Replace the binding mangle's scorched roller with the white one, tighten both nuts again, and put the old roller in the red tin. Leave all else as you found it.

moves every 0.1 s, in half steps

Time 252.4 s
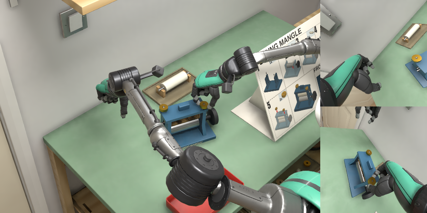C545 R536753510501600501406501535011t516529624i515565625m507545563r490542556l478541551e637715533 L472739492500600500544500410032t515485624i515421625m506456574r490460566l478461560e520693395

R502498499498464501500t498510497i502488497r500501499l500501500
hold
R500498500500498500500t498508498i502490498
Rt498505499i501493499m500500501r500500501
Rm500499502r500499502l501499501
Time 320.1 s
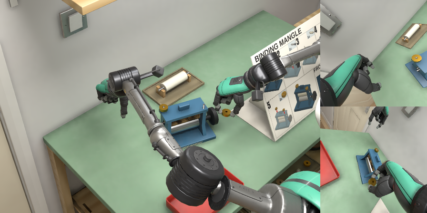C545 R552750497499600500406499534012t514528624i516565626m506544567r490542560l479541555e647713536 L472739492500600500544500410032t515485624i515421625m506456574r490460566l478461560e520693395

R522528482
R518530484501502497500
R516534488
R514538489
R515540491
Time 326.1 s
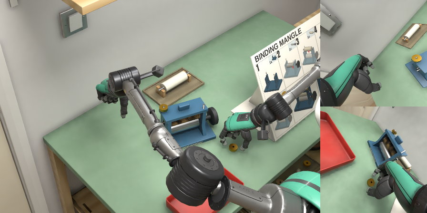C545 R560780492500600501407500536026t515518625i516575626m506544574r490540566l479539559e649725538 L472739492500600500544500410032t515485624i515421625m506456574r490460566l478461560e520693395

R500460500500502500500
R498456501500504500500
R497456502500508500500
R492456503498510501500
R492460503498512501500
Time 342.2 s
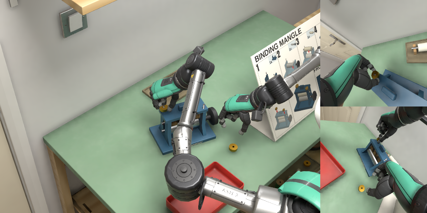C545 R557761493500600500413500550026t515518625i516575626m506544574r490540566l479539559e645716536 L504754507500600500598500478012t514472625i516435626m507455563r490458556l478458551e517728419

L500500500500472500500
L503500501500452500500
L503500501500442500500
L501500502500442500500
L500500500498448501500
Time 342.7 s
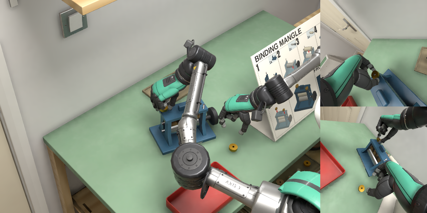C545 R557761493500600500413500550026t515518625i516575626m506544574r490540566l479539559e645716536 L504754507501600500598499518012t514471625i516435626m507455563r490458556l478458551e522727429

L502500499498454501500
L500500500500456500500
L500498500500458500500
L500498500500458500500
L500498500500468500500
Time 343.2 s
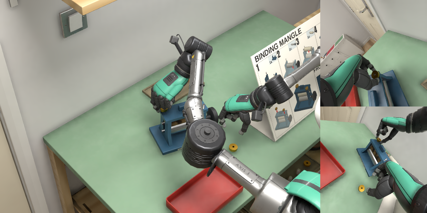C545 R557761493500600500413500550026t515518625i516575626m506544574r490540566l479539559e645716536 L504754507500600500583500555012t514471625i516435626m507455563r490458556l478458551e529714436

hold
hold
L500500500500500500500
L500498500
hold
Le502488499
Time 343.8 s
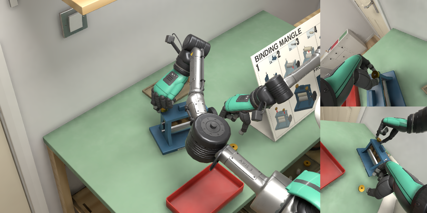C545 R557761493500600500413500550026t515518625i516575626m506544574r490540566l479539559e645716536 L504754507500600500579500561012t514471625i516435626m507455563r490458556l478458551e531712438

L500496500
hold
hold
L502500499
hold
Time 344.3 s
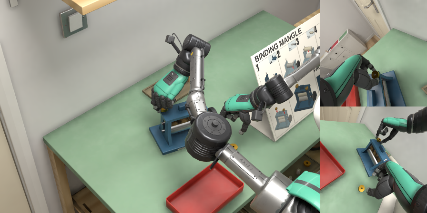C545 R557761493500600500413500550026t515518625i516575626m506544574r490540566l479539559e645717536 L504754507500600500580500561012t514471625i516435626m507455563r490458556l478458551e531711438

hold
L500498500
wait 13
Lt501492498i501507498r500499500
Lt500499500i500501500r500499500
Lt500501500i500499500r500501500
Lt500502500i500499500r500501500
Lt500502500i500498500
Lt500502500i500498500
Lt500502500i500497500
Lt501502500i500499500m500501505r500500503l500501504
Lt501501500m500501506r500501504l500501503
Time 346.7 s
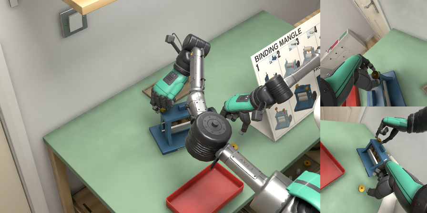C545 R557761493500600500413500550026t515518625i516575626m506544574r490540566l479539559e645717536 L504754507500600500579500561018t514476625i515431626m507456564r490458557l478459552e531711438

R500500500 Lm500500506r500501507l501502505
Lt500499500m499500506l500500503
Lm500500502r500500504l500500503
Lm500500502r500500502l500500502
Lm500500502r500500502
Ll501501502
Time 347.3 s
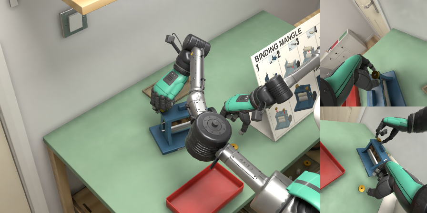C545 R557762493500600500413500550026t515518625i516575626m506544574r490540566l479539559e645717536 L504754507500600500580500561017t515475625i516431626m506456573r490460566l478460558e531711438

Lm500500502
hold
Lm500500501
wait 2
L500500500500508500500
L500500500500528500500
L499500498500546500500
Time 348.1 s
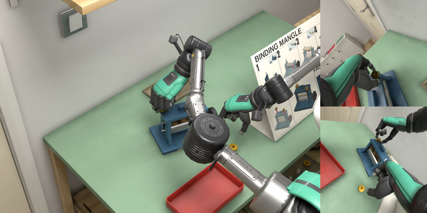C545 R557762493500600500413500550026t515518625i516575626m506544574r490540566l479539559e645717536 L504754507500600500587500550017t515475625i516431626m506456574r490460566l479461559e529711436

L501498497500554500500
L502498499502558499500
L500498500502562499500
L500498500500562500500
L500498500500562500500
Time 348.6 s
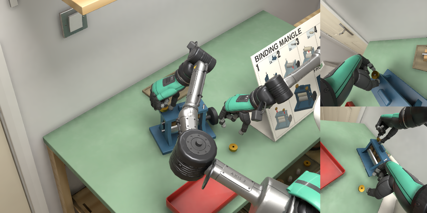C545 R557762493500600500413500550026t515518625i516575626m506544574r490540566l479539559e645717536 L504754507500600500600500497017t515475625i516431626m506456574r490460566l479461559e521710422

L500500500502564499500
L502500499502564499500
L501500497502562499500
L499500498500562500500
L500500500500564500500
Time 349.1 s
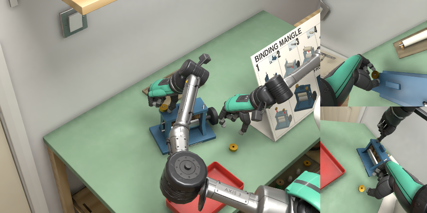C545 R557762493500600500413500550026t515518625i516575626m506544574r490540566l479539559e645717536 L504754507500600499582500443017t515475625i516431626m506456574r490460566l479461559e515713409

L500498500502564499500
L500498500502562499500
L499500498502562499500
L499500498502564499500
L499500498502564499500
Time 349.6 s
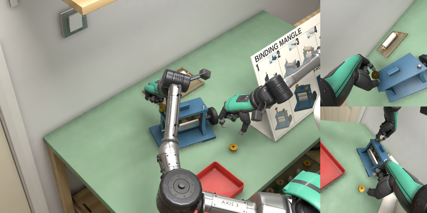C545 R557762493500600500413500550026t515518625i516575626m506544574r490540566l479539559e645717536 L504754507500600500542500409017t515475625i516431626m506456574r490460566l479461559e513719401

L499500498500562500500
L500500500500542500500
L501500502500518500500
hold
hold
hold
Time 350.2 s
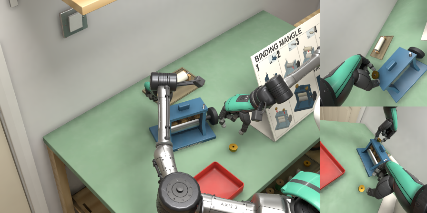C545 R557762493500600500413500550026t515518625i516575626m506544574r490540566l479539559e645717536 L504754507500600500513500401017t515475625i516431626m506456574r490460566l479461559e512722401

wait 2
L500498500t500494500i499506500
Li500507500
Lt500498499i500507499
Lt501495498
Lt501490497i501509497m500500499r500500499l500500499
Lt501486497i502513496m500500497r500500497l500500497
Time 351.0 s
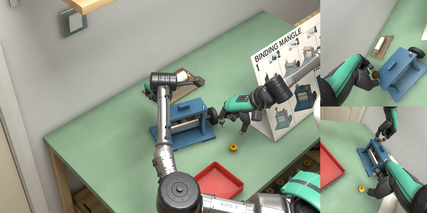C545 R557762493500600500413500550026t515518625i516575626m506544574r490540566l479539559e645717536 L504754507500600500513500401013t515473624i515435626m506456573r490460565l479461559e512722401

Lt501485497i502513496
Lm500500497r500500497l501499497
Lm500500497r500500497l501499498
Lm500500497l501499498
Lm500500497r500500497l500500498
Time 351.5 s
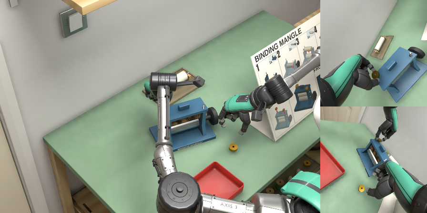C545 R557762493500600500413500550026t515518625i516575626m506544574r490540566l479539559e645717536 L504754507500600500513500401012t515473625i515435626m507456568r490460560l479460554e512722401

hold
Lm500500497r500499497l500500498
hold
Lm500500497r500499498l500499498
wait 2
Lm500499499r499499499l500499500
hold
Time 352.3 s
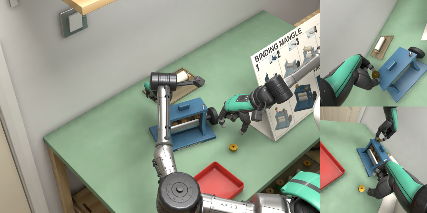C545 R557762493500600500413500550026t515518625i516575626m506544574r490540566l479539559e645717536 L504754507500600500513500401013t515473625i515435626m507455563r490458556l478458551e512722401

hold
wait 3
L502498499500488500500
L502500499500460500500
L502500499500436500500
L500498500500426500500
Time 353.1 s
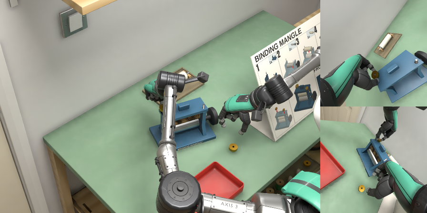C545 R557762493500600500413500550026t515518625i516575626m506544574r490540566l479539559e645717536 L504754507501600500537500407012t513472625i515435626m507455563r490458556l478458551e513720400

L500498500500424500500
L500498500500422500500
L500498500498422501500
L500498500498424501500t504487497r500499499
L500498500498424501500
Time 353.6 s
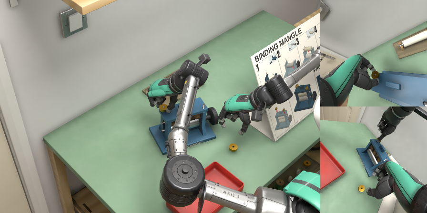C545 R557762493500600500413500550026t515518625i516575626m506544574r490540566l479539559e645717536 L504754507501600500588500453012t513472625i515436625m507455563r490458556l478458551e515716410

L500498500500522500500
hold
L500498496
hold
hold
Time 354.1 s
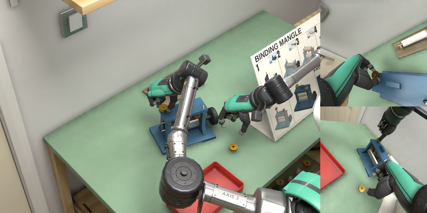C545 R557762493500600500413500550026t515518625i516575626m506544574r490540566l479539559e645717536 L504754507501600500583500445012t517472625i515436625m507455563r490457556l478458551e514718409

Lt500492498i501507498
Lt500499500i500501500
Lt500501500i500499500
Lt500502500i500499500
Lt500502500i500499500
Lt500503500i500498500
Li500497500
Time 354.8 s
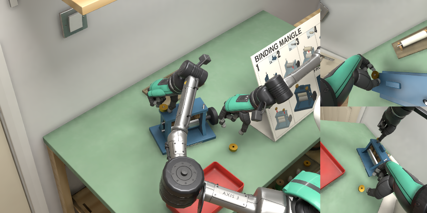C545 R557762493500600500413500550026t515518625i516575626m506544574r490540566l479539559e645717536 L504754507501600500583499445017t517475625i515432626m507455563r490457556l478458551e514718409

Lt500502500i500498500m500500501r500501501l500500501
Lt499500500m500501505r500502504l501502503
Lm500502507r500501503l501503504
Lm499501507r500501506l500501504
Lm500502504l500501503
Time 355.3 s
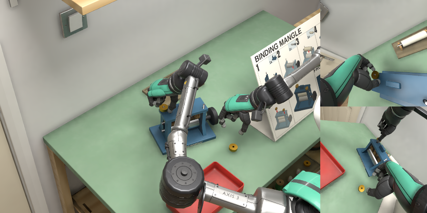C545 R557762493500600500413500550026t515518625i516575626m506544574r490540566l479539559e645717536 L504754507501600500583499445017t516476625i515431626m506457570r490459562l478460556e514718409

Lt499499499m500500502r500500504
Lm500500502r500500502l500500502
Li500501500r500500502l500500502
Lm500499502
Lr500500501l501500502
Lr500501501
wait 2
